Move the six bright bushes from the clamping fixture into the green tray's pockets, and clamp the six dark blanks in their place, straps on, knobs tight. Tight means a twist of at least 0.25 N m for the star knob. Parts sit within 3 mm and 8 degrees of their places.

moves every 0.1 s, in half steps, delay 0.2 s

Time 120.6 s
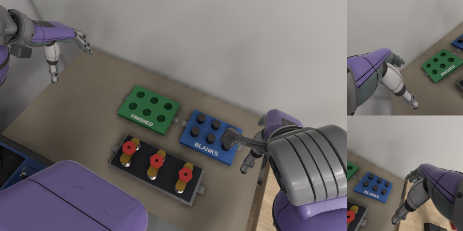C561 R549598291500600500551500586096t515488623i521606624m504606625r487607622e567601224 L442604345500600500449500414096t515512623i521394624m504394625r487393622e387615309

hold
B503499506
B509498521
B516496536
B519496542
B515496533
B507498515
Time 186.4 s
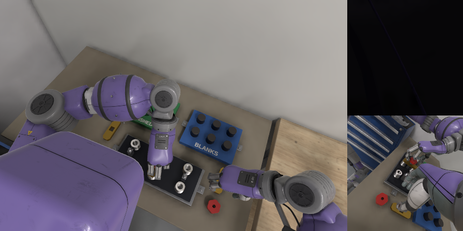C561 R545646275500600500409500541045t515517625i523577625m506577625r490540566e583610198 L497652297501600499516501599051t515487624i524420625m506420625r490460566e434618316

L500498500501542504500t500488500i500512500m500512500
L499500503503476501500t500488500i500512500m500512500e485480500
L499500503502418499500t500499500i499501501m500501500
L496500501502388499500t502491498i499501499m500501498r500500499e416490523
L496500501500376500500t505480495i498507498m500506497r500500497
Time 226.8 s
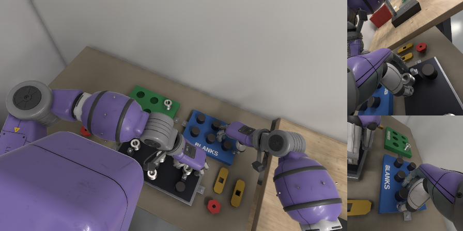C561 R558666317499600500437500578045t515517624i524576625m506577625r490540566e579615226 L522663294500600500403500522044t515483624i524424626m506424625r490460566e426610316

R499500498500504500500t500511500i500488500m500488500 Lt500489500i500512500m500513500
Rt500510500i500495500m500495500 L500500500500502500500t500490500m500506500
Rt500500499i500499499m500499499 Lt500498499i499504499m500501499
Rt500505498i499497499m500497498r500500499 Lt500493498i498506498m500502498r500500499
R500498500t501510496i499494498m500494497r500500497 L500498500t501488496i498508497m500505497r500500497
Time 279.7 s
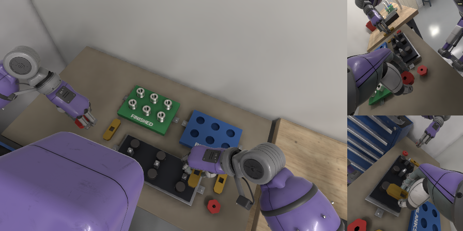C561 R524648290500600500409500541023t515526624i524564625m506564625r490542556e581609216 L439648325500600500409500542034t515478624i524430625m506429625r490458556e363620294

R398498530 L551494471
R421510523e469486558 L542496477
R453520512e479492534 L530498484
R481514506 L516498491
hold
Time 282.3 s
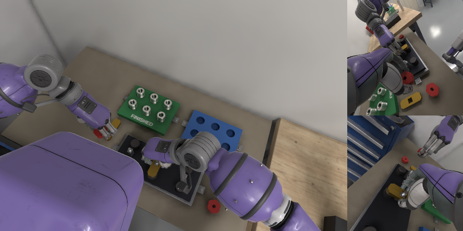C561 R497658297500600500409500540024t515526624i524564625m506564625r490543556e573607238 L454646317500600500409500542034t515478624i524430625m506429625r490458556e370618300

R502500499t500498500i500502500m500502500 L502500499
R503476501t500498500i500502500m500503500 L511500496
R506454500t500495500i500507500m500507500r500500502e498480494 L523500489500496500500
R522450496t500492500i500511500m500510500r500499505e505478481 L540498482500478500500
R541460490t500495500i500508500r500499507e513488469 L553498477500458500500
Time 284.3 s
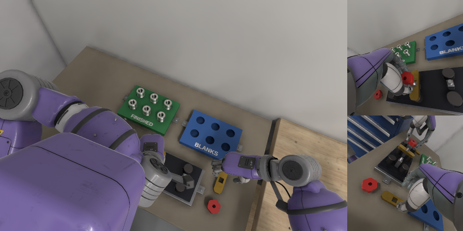C561 R552660288499600500409499541045t515517624i524576626m506577625r490540566e583616209 L497647297500600500507500400034t515478624i524430625m506429625r490458556e433590309

L500500500
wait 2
L502502499
L502506499
L500508500
L500510500
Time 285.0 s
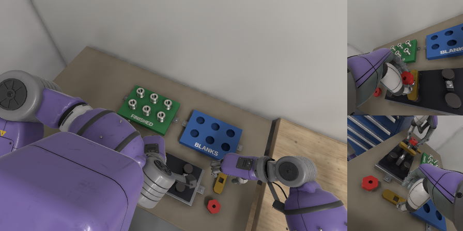C561 R551661288500600500409500541045t515517624i524576626m506577625r490540566e584617209 L498648297500600500509500400034t514478624i524430625m505428626r490457556e435590308

L500510500
L500508500
hold
hold
L500504500500502500500t502487497m500507498
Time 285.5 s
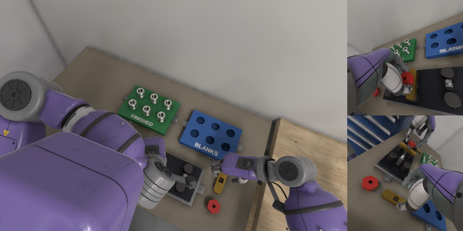C561 R551661288500600500409500541045t515517624i524576626m506577625r490540566e584617209 L498651297500600500509500400034t514478624i524430625m505428626r490457556e435591309

L500506500500512500500t503479494i498510497m500511496
L498506501500552500500t504471491i498513496m500514495
L496504500500596500500t503471491i498513496e408520524
L496504500500616500500t503470491i498514497m500514496
L498504501500622500500t501470491e378546518
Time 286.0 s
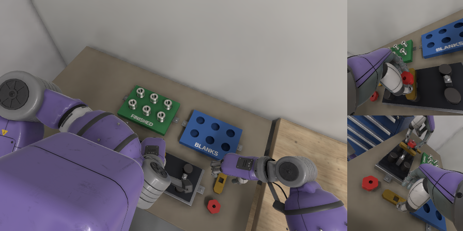C561 R551661288499600500409500541045t515517624i524576626m506577625r490540566e584617209 L498651297500600500492500400032t515478624i524431625m505429625r490457556e431592310

L498504501500614500500i498515496
L498504501499610498500
L499504503497606499500
L499504503499602498500e462540502
L499504503499598498500e492550507
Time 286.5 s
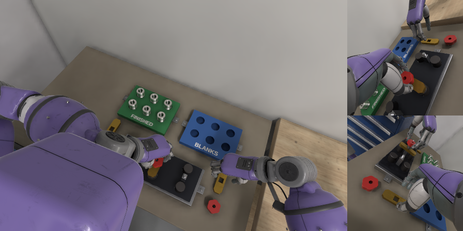C561 R551661288499600500409500541045t515517624i524576626m506577625r490540566e584617209 L498651296499600500410500456032t516477624i524431625m505429625r490457556e405603314

L500504504500600500500e524578516
L500504504500606500500
L501504504500612500500
L501504502500618500500t499471490
L501504502498624501500
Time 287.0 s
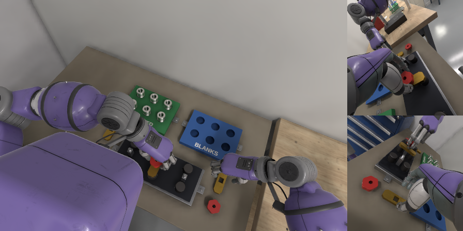C561 R551661288500600500409500541045t515517624i524576626m506577625r490540566e584617209 L497651297500600501411500546032t516477624i524431625m505429625r490457556e405618316

L503504501498622501500e608500496
L503504501500620500500
L504504500502624499500e604462480
L504504499501622502500e588424472
L504504499501614502500t500476493i498511497m501512496e574412464
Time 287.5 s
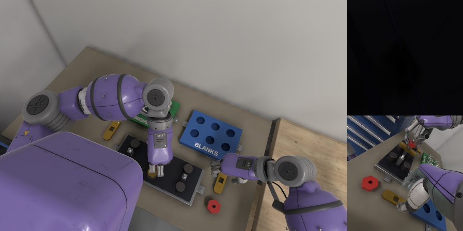C561 R551661288500600500409500541045t515517624i524576626m506577625r490540566e584617209 L497651297501600500501500600032t515477624i524431625m505429626r490457556e431622317

L504504499501580502500t500491498i499504499m500505499e549440472
L503504497500538500500t500501500i500499500m499500500
Lt499501500i500499500m499499500
Lt498501500i500498500m500498500
Lt499501500i500498500m500497500
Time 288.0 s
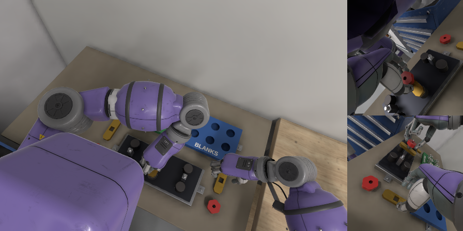C561 R551662288500600500409500541045t515517624i524576626m506577625r490540566e584617209 L497652297500600499573500569034t517479624i524430625m505429626r490457556e446607311

Lt499504500i500495500m500495500r500501501
Lt499507500i500492500m501493500r500502505
Lt499506500i499494500r500501505
Lt499503500r500501505
Lr500501505
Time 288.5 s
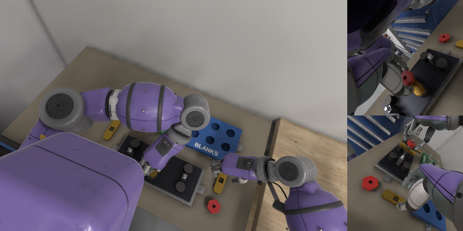C561 R551661288500600500409500541045t515517624i524576626m506577625r490540566e584617209 L497652297500600499573500568045t516484624i525424625m505423626r490458557e447607310

L500498500500470500500t500499500r500501505e482484503
L500496500500422500500
L498496501500388500500e418488522
L496498501500376500500
L498498501500376500500e389482514
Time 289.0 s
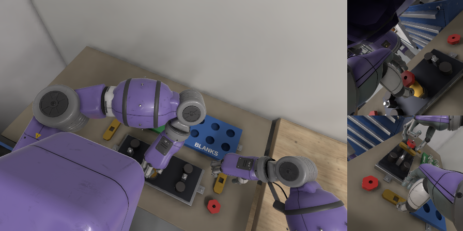C561 R551661288499600500409500541045t515517624i524576626m506577625r490540566e584617209 L497652297500600500554500584051t515486624i523421625m506420626r490460566e442605312

L500498500499376498500
L500498500499378498500e390472494
L498498501497378499500e398456481
L498498501499386498500
L500500500499394498500e443424458
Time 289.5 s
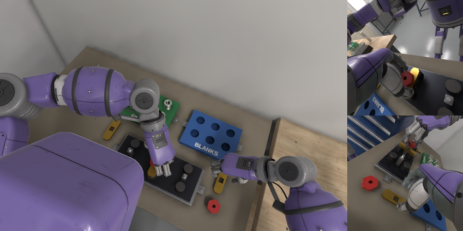C561 R551661288499600500409500541045t515517624i524576626m506577625r490540566e584617209 L497652297499600501447499585050t515486624i523421625m506420626r490459566e415600314

L502498499499402496500
L500498500499420498500
L497500499500434500500e502442461
L497500499502440499500e500478483
L500500500502440499500e505494496
